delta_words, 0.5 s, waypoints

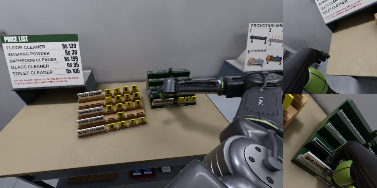R 139 501 539, 17 98 9, -12 -7 99, 1, tips 15 37 124, 24 53 126, 7 54 126, -10 43 55, -22 42 50. L -474 235 101, 0 100 0, 59 0 -81, 96, tips 15 12 123, 21 -106 124, 4 -106 125, -13 -107 122, -28 -104 102. Base. Head -36 40. Camera 570, 0 64 76, 100 0 0

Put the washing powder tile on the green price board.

R left 2 up 15 near 2 open 11t500495500i500507500m500507500r500500501l500500500 L right 0 tipaway 0 B500500500
